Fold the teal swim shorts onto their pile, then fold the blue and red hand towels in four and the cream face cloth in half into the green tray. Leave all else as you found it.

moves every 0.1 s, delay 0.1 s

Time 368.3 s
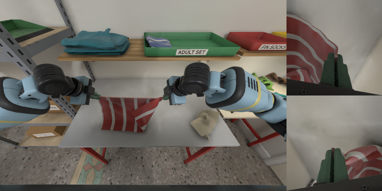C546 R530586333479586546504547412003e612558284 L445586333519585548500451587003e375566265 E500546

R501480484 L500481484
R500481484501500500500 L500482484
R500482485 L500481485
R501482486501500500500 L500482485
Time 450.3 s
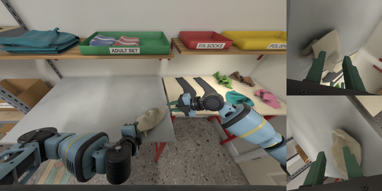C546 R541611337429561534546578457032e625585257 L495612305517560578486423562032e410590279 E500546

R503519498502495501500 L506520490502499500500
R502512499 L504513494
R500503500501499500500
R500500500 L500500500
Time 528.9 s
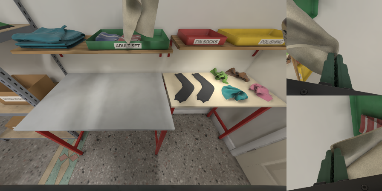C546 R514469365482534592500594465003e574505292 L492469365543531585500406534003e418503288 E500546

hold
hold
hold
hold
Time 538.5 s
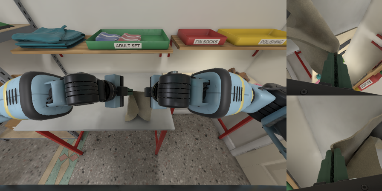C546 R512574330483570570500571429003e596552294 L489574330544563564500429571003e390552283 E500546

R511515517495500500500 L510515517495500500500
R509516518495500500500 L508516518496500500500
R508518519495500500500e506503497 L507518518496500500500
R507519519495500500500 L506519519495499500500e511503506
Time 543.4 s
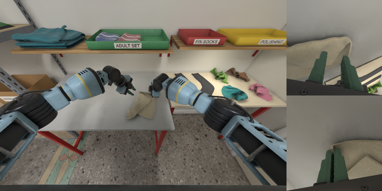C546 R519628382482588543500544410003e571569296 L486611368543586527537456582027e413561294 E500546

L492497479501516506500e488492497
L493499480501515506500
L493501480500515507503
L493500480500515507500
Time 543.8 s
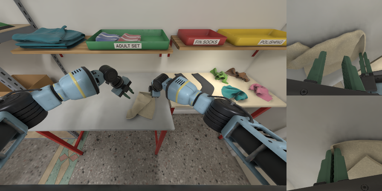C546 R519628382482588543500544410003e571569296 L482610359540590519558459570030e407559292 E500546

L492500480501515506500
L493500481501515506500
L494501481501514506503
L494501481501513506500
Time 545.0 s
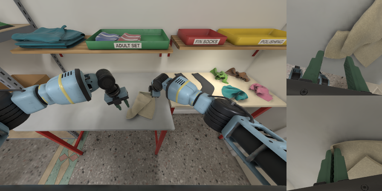C546 R519628382482588543500544410003e571569296 L474612335522597504595477521039e399554289 E500546

L500501498500501501504
hold
hold
hold
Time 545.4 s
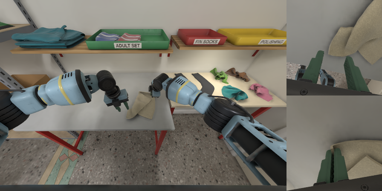C546 R519628382482588543500544410003e571569296 L474612333520598504596480517039e399554289 E500546

L500499500500500500504
L500499500500500500497
L500500500
hold
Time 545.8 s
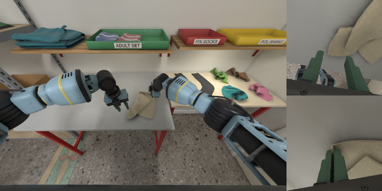C546 R519628382482588543500544410003e571569296 L474612333520598504596480517040e399554289 E500546

hold
L501506499500500502497
L503511497499499504490
L504515496499498505496
L504518496499498506500
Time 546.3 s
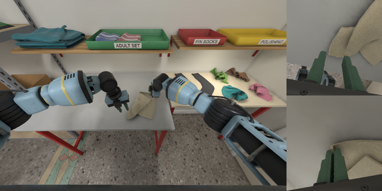C546 R519628382482588543500544410003e571569296 L475614333517598503597482518030e400555290 E500546

L504519497499499506497
L503519499499499505500
L502519499
L501519500
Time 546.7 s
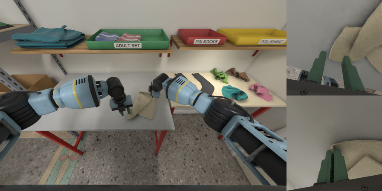C546 R519628382482588543500544410003e571569296 L476622332509600502598491520030e405558292 E500546

L501517499
L500514500
L500508500
hold
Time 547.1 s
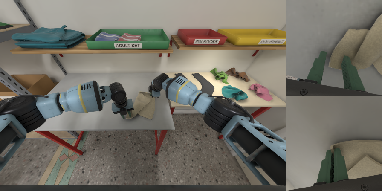C546 R519628382482588543500544410003e571569296 L477630332509600502598491520030e407562291 E500546

hold
hold
L500501500
L500503500
Le501497501
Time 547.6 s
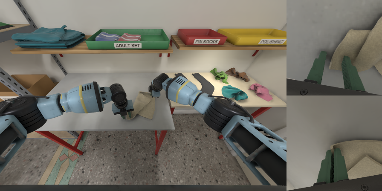C546 R519628382482588543500544410003e571569296 L477631331509600502597491520030e407562291 E500546

hold
hold
hold
hold
L500500500500500500495
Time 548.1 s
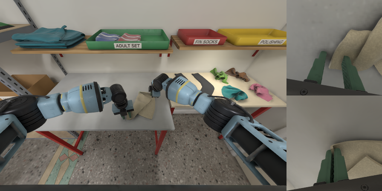C546 R519628382482588543500544410003e571569296 L477631331509600502597491520030e407561291 E500546

hold
hold
L499501500500500501495
hold
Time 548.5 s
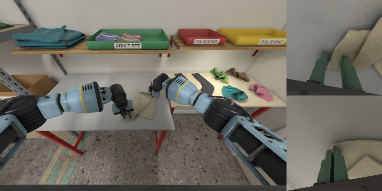C546 R519628382482588543500544410003e571569296 L477631331509600502597491520025e407561291 E500546

L500500500500500500492
hold
L500501500500500500503
hold
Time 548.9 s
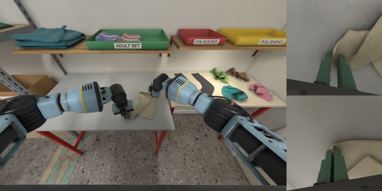C546 R519628382482588543500544410003e571569296 L477631332509600502597491520012e407561291 E500546

L500501500500500500495
hold
hold
hold
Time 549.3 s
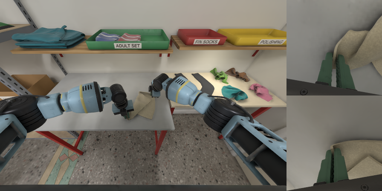C546 R519628382482588543500544410003e571569296 L477631332509600502597491520009e407561291 E500546

L499500500500500500497
hold
L500501500500500500504
hold
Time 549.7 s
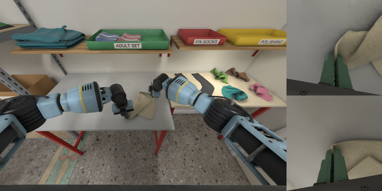C546 R519628382482588543500544410003e571569296 L477631332509600502597491520003e407561291 E500546

L500500500500500500495
hold
hold
hold
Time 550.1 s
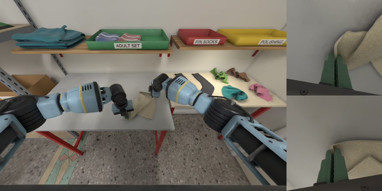C546 R519628382482588543500544410003e571569296 L477631331509600502597491520002e407561291 E500546

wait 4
L502497498500497500500
L504493497500493499500
L505491496500491499500
L506490496500491498500
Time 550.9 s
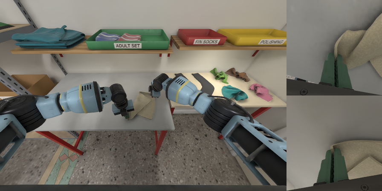C546 R519628382482588543500544410003e571569296 L477629331509600503596490525002e407561291 E500546

L508490496501491498500
L508491496501490498500
L509493496501489498500
L510494497500488498500
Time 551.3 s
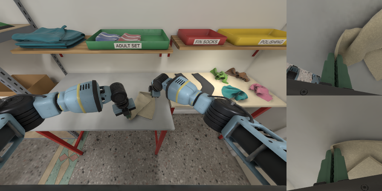C546 R519628382482588543500544410003e571569296 L480625329511599505592488538002e406560291 E500546

L512496498500488499500
L512497499501488499500
L513498499501488499500
L515498498501487499500
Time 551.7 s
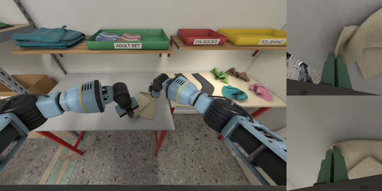C546 R519628382482588543500544410003e571569296 L485623328512599508583485553002e408561292 E500546

L516498498501487500500
L517498499500487499500
L517499500500487499500
L517500499501487499500
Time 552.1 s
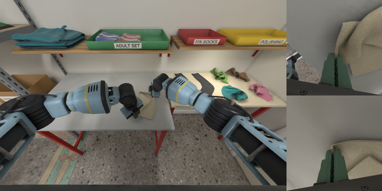C546 R519628382482588543500544410003e571569296 L492622327511599511571484568002e414562294 E500546

L518499499501487499500e516499505
L518499500501488500500
L519501502500489500500
L519504503500489500500
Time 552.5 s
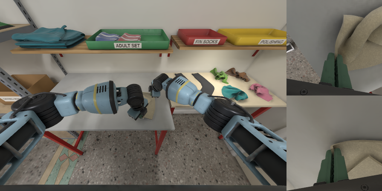C546 R519628382482588543500544410003e571569296 L500622327510598515557483580002e421562296 E500546

L519504504500489500500
L518504504500490500500
L515505505500491499500
L512506505500492499500
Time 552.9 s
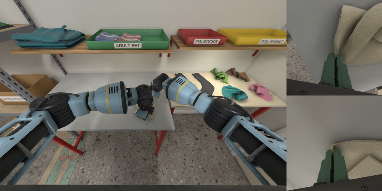C546 R519628382482588543500544410003e571569296 L508624329507599515543483588002e431564297 E500546

L510508506500493500500
L509508506501495500500
L505505504
L501502501500499500500
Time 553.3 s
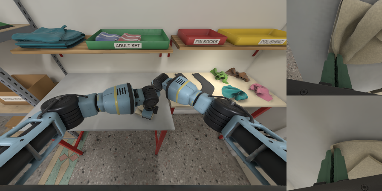C546 R519628382482588543500544410003e571569296 L513627331506598516534483592002e437566297 E500546

hold
hold
hold
L500501501504500499500
L500502501507500497500
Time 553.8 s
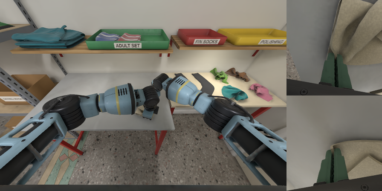C546 R519628382482588543500544410003e571569296 L513627332506598516534483593002e437566297 E500546

L500502501508500497500
L501502501509500497500
L501502502509500497500
L501502501508500497500
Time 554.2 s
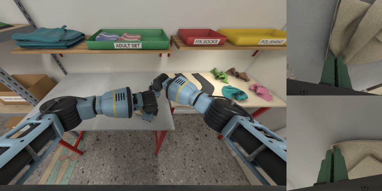C546 R519628382482588543500544410003e571569296 L513628332510596528533471590002e434567296 E500546

L500502500505500498500
L500501500
L500500501501500499500
hold
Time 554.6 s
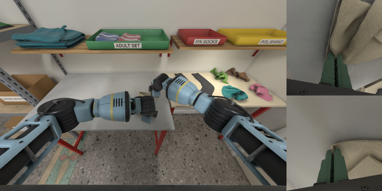C546 R519628382482588543500544410003e571569296 L513629332512593535532463587002e432568296 E500546

hold
R500500500500500500514 L500499500500500500515
R500500500500500500521 L500499500500500500523
R500500500 L500499500
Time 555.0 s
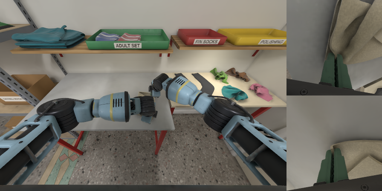C546 R519628382482588543500544410005e571569296 L513629332513593535532463587005e431568296 E500546

R500499500 L500499500
hold
hold
hold
R501492499 L500493496e499493502
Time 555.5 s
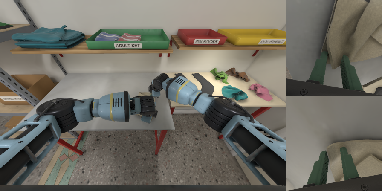C546 R519628382482588543500544410024e571569296 L513628332513593535532462587025e431568296 E500546

R503485498500500500505 L499485493500500500505
R504482496e512489502 L497482493
R505483493499500500503 L496484494498500499505
R505483490496502500500 L493486498495500497500
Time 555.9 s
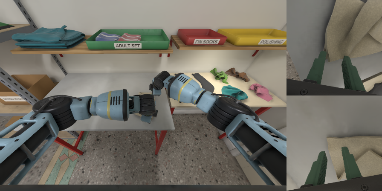C546 R520623381482588543500544410029e575566296 L512624330513593535532462587030e430565297 E500546

R507486486493504501504 L489488501493500495503
R507486482492505502500 L485488504491500494500
R508487477492505502504 L481489505490500493503
R508490474492505502500 L480491505490499493500
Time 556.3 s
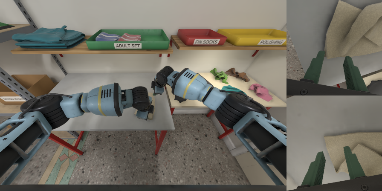C546 R523616375483591537495536407036e581563296 L508618330519595526530469590036e423563296 E500546

R507493472492505501503 L480494505490499493503
R504497472492504501500 L481496506492500494500
R502500473493504502500 L482498506493500495500
R502501474493504502500 L484499506494500495500
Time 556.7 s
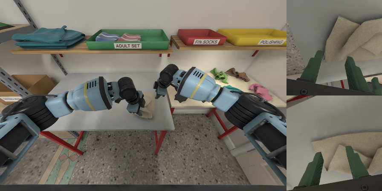C546 R525612364483595527487525404043e588563294 L499615332529595513526479594042e413564293 E500546

R502501474493504501504 L485498506494500496504
R502501475494503501500e512500496 L485499506494500496500
R501502476495503501500 L486499506495500496500
R501501477495503501500 L488500506495500497500
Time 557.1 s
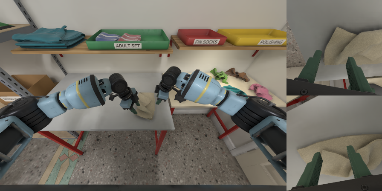C546 R526613352482596519481516403047e594564292 L493614335535594504525486596046e408564291 E500546

R501502478495503501504 L490499506496500497504
R501502480495502501500 L490500506496500497500
R500502483496502501500 L491500505496500497500
R500501489 L495499503
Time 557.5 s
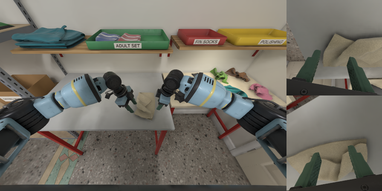C546 R527613343482597513477509403051e598566290 L488614338540592498525491596050e406565290 E500546

L498500501
R500500500499500500500
hold
hold
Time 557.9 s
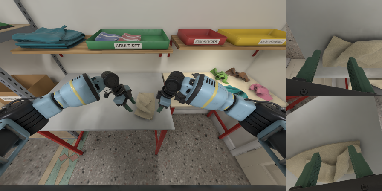C546 R527614340481598512476507403051e599566289 L486613338541591496525493597050e406565290 E500546

R493501495500501500503 L502501499499500500503
R487501491499502500496 L504503498498501499496
R484503489498502500500 L504504497498503499500
R483504489498502500491 L503505498498503499496
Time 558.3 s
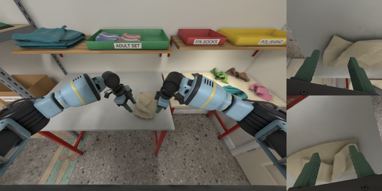C546 R524614338481598511474506404052e597567290 L487614338542591495525494597047e406566290 E500546

R483506489498503500500 L504507498497503499500
R484507489498503500500 L505509497497503498500
R485509490498503500500 L504510498497503498500e505503501
R487511492498503500497 L503511499498503498496
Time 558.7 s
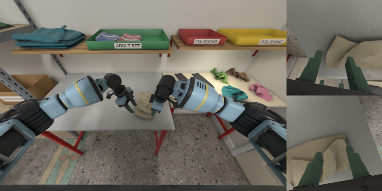C546 R517616333482598509470503405043e593569291 L489617337543590489530497595043e409568290 E500546

R490512495498503500507 L503511499498503499500
R492513496e494503500 L503512499
R494515497499501500500 L503513500499501500500
R495516498 L502515500
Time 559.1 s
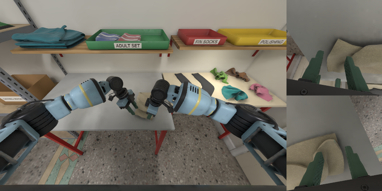C546 R512622330482598507467500406040e589572291 L490622336544588485533500594039e412570290 E500546

R497517498 L502515500
R498515500 L501512500
R500509500 L501507500
hold
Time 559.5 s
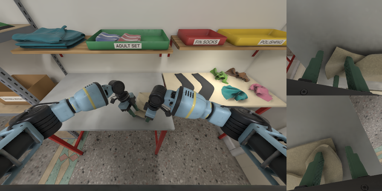C546 R510629330482598506466500406040e587575290 L491628336544588484534500594039e414573290 E500546

R500500500
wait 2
R500503500 L500503500
R500505500 L500505500
hold
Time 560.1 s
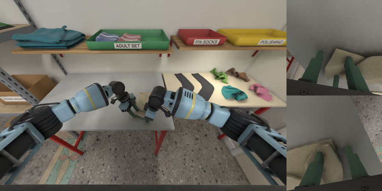C546 R510630330482598506466500406040e587575290 L491629337544588484534500594039e414573290 E500546

hold
R500504500 L499503500
R500505500
L499503500
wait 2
R501504497499498501500 L500503496500498500500
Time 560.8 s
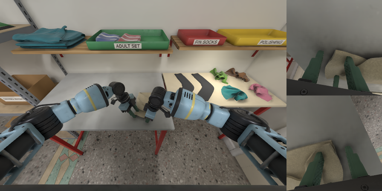C546 R510630330482598507466500406040e587576290 L491630337544588484534500594039e414573290 E500546

R502504495499496501500 L501503492500496500500
R503504493499495500500 L501502489499495500500
R504504491499494499500 L502502488499495501500
R504503490499494500500 L502502487499494501500
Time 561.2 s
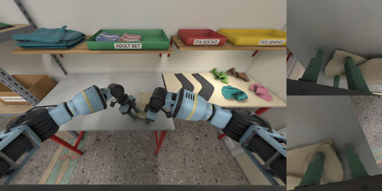C546 R511630328481598506472501404041e589576290 L492630334545588488528499596040e411574289 E500546

R504503490498494500500 L502502486499493500500
R504503489498493500500 L502502485499493500500
R504503489499493500500 L502502484499494500500e490500496
R503503489499494500500 L502502485499494500500
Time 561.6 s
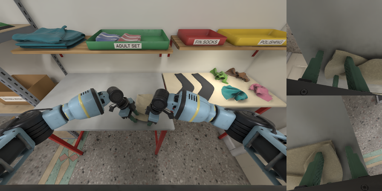C546 R512630324481598504481501402041e591576289 L493630328546588492518499598040e407575286 E500546

R503503490499494499500 L502502486499494500500
R503503490499494499500 L502502486499495500500
R503503491499495500500 L502502486499495500500
R503503492499495500500 L502502487499495500500
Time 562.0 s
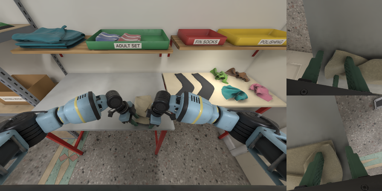C546 R513630321481598503490501400041e593576288 L493629322547588496510499599040e403575284 E500546

R502503492499496500500 L501502490499496501500
L500502494
hold
hold
